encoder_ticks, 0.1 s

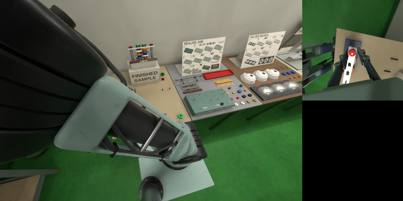R joints -87 30 -51 125 36 42 74, 305 265 130, -1 -1 -100, 89 45 -2, 37. Torso joints 381. Base. Camera -11 119 705, 54 -13 -83, -23 -97 0
1057,2392,1468,3469,2461,2525,2895,37,381,0,0,2048

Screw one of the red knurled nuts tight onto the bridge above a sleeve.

1110,2363,1540,3468,2395,2500,2672,37,381,0,0,2048
